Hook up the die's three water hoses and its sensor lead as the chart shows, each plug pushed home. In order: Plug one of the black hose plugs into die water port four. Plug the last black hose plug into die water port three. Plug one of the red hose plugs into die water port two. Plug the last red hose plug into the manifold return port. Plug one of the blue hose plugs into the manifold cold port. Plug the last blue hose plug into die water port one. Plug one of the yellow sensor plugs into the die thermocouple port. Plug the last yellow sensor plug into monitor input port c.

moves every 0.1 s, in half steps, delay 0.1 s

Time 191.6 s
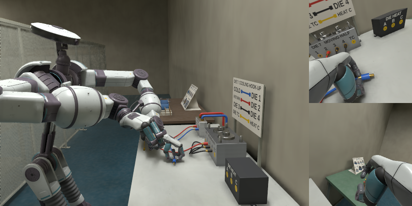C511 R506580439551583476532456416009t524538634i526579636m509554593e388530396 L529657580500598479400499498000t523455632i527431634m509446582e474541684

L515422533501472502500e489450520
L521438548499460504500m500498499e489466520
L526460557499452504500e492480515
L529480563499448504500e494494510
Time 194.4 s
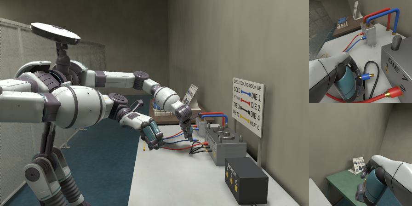C511 R506580439551583475532456416009t524538634i526579636m509554593e388530396 L562647632524597489512486402000t523455632i527431634m509444579e476544680

L533508499500484494500
L537506498501488496500e516506467
L533502499
L522498498
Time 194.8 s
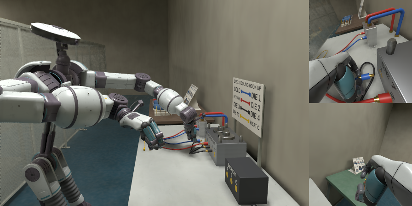C511 R506580439551583475532456416009t524538634i526579636m509554593e388530396 L569648631527596492521486403000t523455632i527431634m509444579e478547675

hold
hold
hold
L504498499
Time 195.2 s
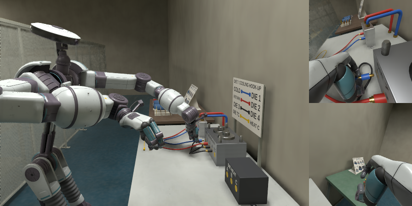C511 R506580439551583475532456416009t524538634i526579636m509554593e388530396 L570648631528596492521486403000t523455632i527431634m509444579e479547672

L510498499
L512500499
L513500501
L511500501
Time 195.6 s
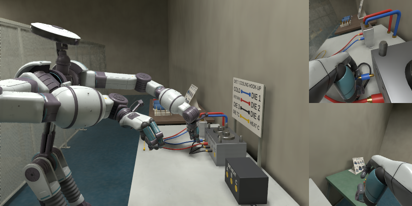C511 R506580439551583476532456416009t524538634i526579636m509554593e388530396 L572648631528596492521486403000t523455632i527431634m509444579e480547671

L508498500
L504500499
hold
hold
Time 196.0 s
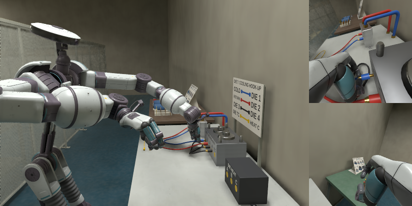C511 R506580439551583476532456416009t524538634i526579636m509554593e388530396 L574648631528596492521486403000t523455632i527431634m509444579e480547670

L502500501
L506500500
L510500499
L512500499499502498500
L515500500
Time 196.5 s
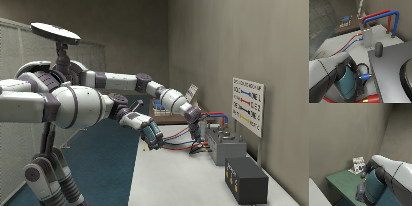C511 R506580439551583476532456416009t524538634i526579636m509554593e388530396 L575648631528596492521486403000t523455632i527431634m509444579e481548669

L515500500
L516500498
L516500498
L518498499
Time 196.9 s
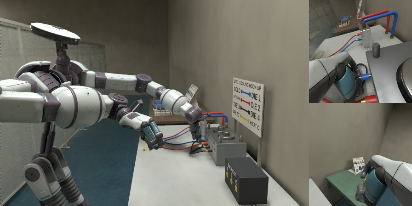C511 R506580439551583476532456416009t524538634i526579636m509554593e388530396 L576648632528596492521486403000t522455631i527431634m509444579e481548669

L520498499
L522498498
L522500496
hold
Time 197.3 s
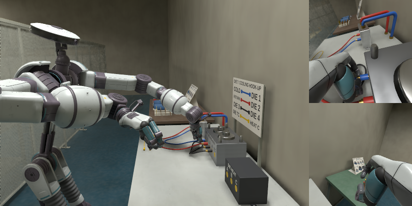C511 R505580439551582475532456416009t524538634i526579636m509554593e388530396 L578648632529595492521486403000t520454631i527430634m509444579e481549668

hold
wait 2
L508500498
L501500498
L499500498
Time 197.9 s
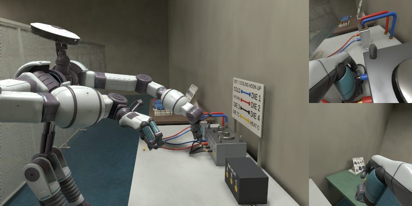C511 R506580439551583475532456416009t524538634i526579636m509554593e388530396 L578648632529595492521486403000t520454631i527430634m509444579e481549667

L497500497e501492498
hold
hold
hold
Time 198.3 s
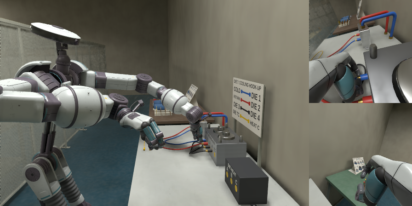C511 R506580439551583475532456416009t524538634i526579636m509554593e388529396 L578648632529596492521486403000t521454631i527430634m509444579e481548667

hold
L499500498t507478489
Lt506485493i504516491m500501503
Lt504498499i500502498m500502509
Lt503507502i499492501m500500509
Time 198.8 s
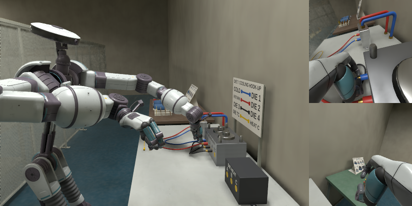C511 R506580439551583476532456416009t524538634i526579636m509554593e388530396 L578648632528596492521486403000t521455631i527430635m509444580e481548667

L502500499t503508502i499490501m500501510
Lt503508502i499490501m500500503
Lt501504501i499496500m500501504
hold
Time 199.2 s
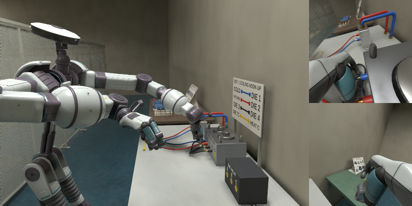C511 R506580439551583476532456416009t524538634i526579636m509554593e388530396 L578648631528596492520486403007t524461633i526421635m509446591e481548667

L498496499i500502500
L483476498
L463454500502502501500i500501500
L432438502508516500500t500499500e476448564
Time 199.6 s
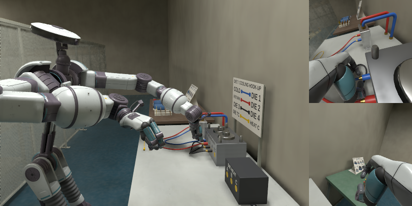C511 R506580439551583476532456416009t524538634i526579636m509554593e388530396 L576645631528596492520486403009t524463633i526421635m509446592e481547669

L405440503514532498500e465440580
L395454501517546495500e458444582
L399472500521552492500e454460576
L403488501521554492500e448494576
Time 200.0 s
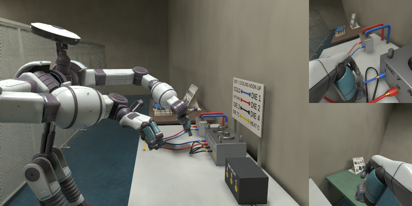C511 R506580439551583476532456416009t524538634i526579636m509554593e388530396 L558634632530595495496496400008t524462633i526421635m509446592e474536683

L405498503518556491500e443510580
L408498504514558492500e428522588
L406500504511560493500
L404502503505560497500
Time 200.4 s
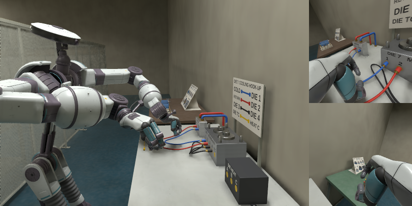C511 R506580439551583476532456416009t524538634i526579636m509554593e388530396 L539633632533594494458510410008t524462633i526421635m509446592e463536699

L401506502501560502500e409488584
L403510501496560509500
L407512502496558516500e390502583
L410516503496556522500e393506572
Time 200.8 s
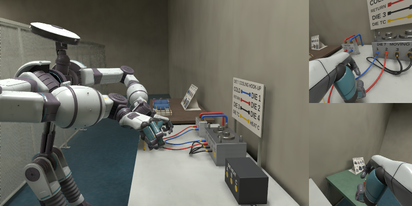C511 R506580439551583476532456416009t524538634i526579636m509554593e388530396 L522633632528595484428510431008t524462633i526421635m509446592e445535716

L414518502497556526500e406498558
L418518501499556527500e413500548
L421526500503556526500
L434534501504554522500
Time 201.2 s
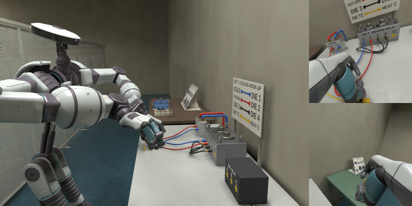C511 R506580439551583476532456416009t524538634i526579636m509554593e388530396 L503637632504597477407496463008t524462633i526421635m509446592e426536728

L449544501503548518500e467512515
L471554501503538512500
L488556503502528506500
L501538502501516502500
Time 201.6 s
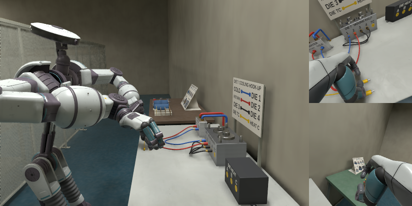C511 R506580439551583476532456416009t524538634i526579636m509554593e388530396 L491645632486597482401485495008t524462633i526421635m509446592e420538731

hold
hold
hold
L502510499499502498500
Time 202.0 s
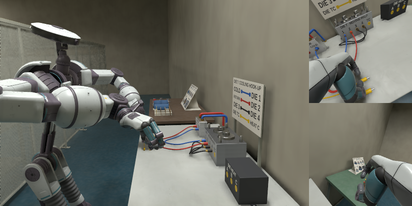C511 R506580439551583476532456416009t524538634i526579636m509554593e388530396 L491650632484597484401484502008t524462633i526421635m509446592e421539730

L504520501
L504534501
L502538499498500501500
L500534500
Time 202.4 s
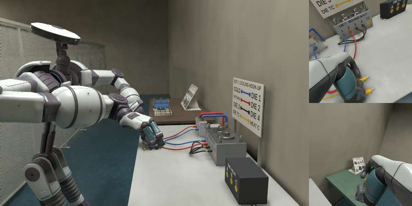C511 R506580439551583476532456416009t524538634i526579636m509554593e388530396 L492655632484597483401484503008t524462633i526421635m509446592e422541730

L498522501
L500510500
hold
hold
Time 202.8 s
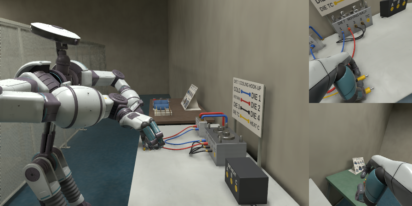C511 R506580439551583476532456416009t524538634i526579636m509554593e388530396 L492659632484597483401485503008t524462633i526422635m509446592e423543729

hold
L504502499501498496500
L510502499499496490500t500499500i500500501
L515502500499494488500t500499499i500501500
L515502500499492488500t500491496i501508497m500500498
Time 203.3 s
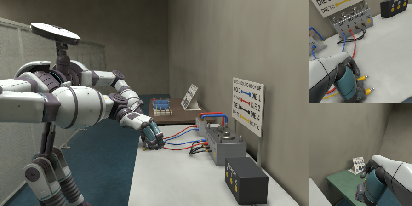C511 R506580439551583476532456416009t524538634i526579636m509554593e388530396 L493659632488598483401488502007t524462633i526422635m509446592e423544729

L515504500501492487500t502483493i503515493m500501496
L515506500500494485500t502481491i503517491e501514498
L510504499501496489500t500503503i499496503m500499502
Lt499505503i499495503m500500503
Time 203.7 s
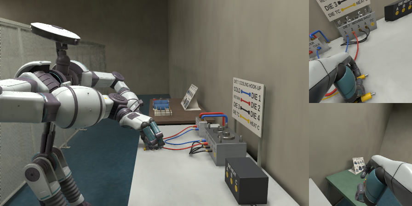C511 R506580439551583476532456416009t524538634i526579636m509554593e388530396 L496659632495598482400495498000t525456631i527428633m509446590e422547729

Lt499506504i499495503
Lt500499500i500502500m500500501
Lt501488495i502512495m500499498
Lt503479489i504521489m500500496
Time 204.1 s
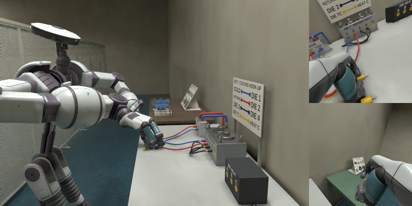C511 R506580439551583476532456416009t524538634i526579636m509554593e388530396 L497659632499598483400499497003t524459633i526424636m509447592e422547729

Lt504476487i505522487
Lt504480489i504519489m500500496
Lt502483491i502516491m500500496
Lt502487494i503513493m500500496
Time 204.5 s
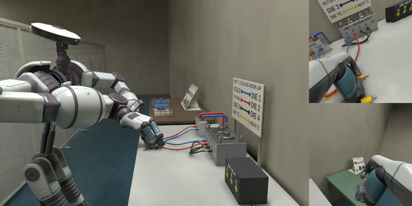C511 R506580439551583476532456416009t524538634i526579636m509554593e388530396 L497659632499598483400499496000t524454632i527429634m509446588e422547729

Lt501491496i501509495m500500496
Lm500500496
Lm500500496
hold
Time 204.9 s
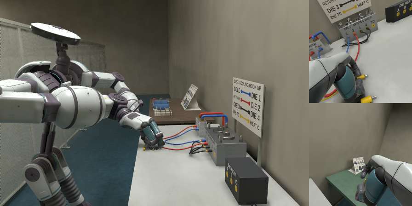C511 R506580439551583476532456416009t524538634i526579636m509554593e388530396 L497659632499598483400499496000t524454632i527429634m509446583e422547729

L500498500t503491495m500499497
L500478500
L501452498500498500500
L515428486500488500500
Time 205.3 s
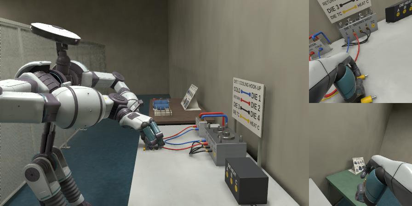C511 R506580439551583476532456416009t524538634i526579636m509554593e388530396 L497659632499598483400498496000t524455632i527429634m509445579e422547729

L530422467499476502500e537476484
L552436447499464504500t502489495i502510495m500499500e582486459
L567458432499454504500t502487494i503512494e613500435
L571478425502448506500t502484492i503515492e627514418
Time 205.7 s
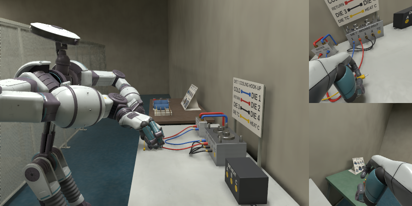C511 R506580439551582475531455416009t524538634i526579636m509554593e388530396 L503643626501598481402498481000t525455632i527429634m509445578e428543727

L575482424501448504500t503482490i503517490e626516406
L571486425501448504500t503480489i502519488e620518398
L571490425499446504500t504478487i504521486e610520394
L572490423499446502500e600522388
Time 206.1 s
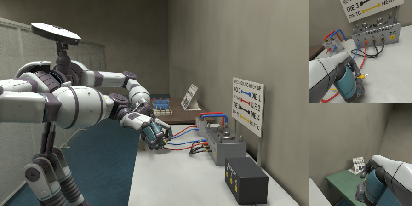C511 R506581439550583475532456416009t524538634i526579636m509554593e389530396 L517640612504598482415494448000t524454632i528429635m509444579e452546710

L572498423499448502500t504477487i504523486e591526384
L572500423499448502500e582528381
L573504425499446502500e573530379
L573506425499446502500e564532375
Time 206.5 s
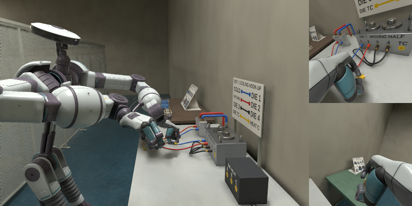C511 R506580439551583475532456416009t524538634i526579636m509554593e389530396 L530638599508598482436491424000t524454632i527429635m509444579e470551688

L571510425498448501500e555534373
L571510425498448501500e547532374
L570514429498448501500e538532372
L570518438498452501500e530530380
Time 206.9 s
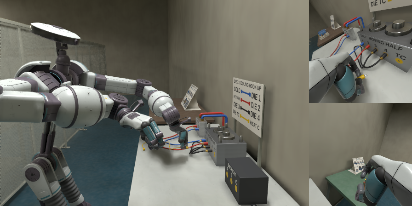C511 R506580439551583475532456416009t524538634i526579636m509554593e389530396 L547640582513598484473488404000t524454632i527429635m509444579e482557663

L566520451498456499500e521526393
L549526473498466499500
L535522491499478496500
L521516501499488498500
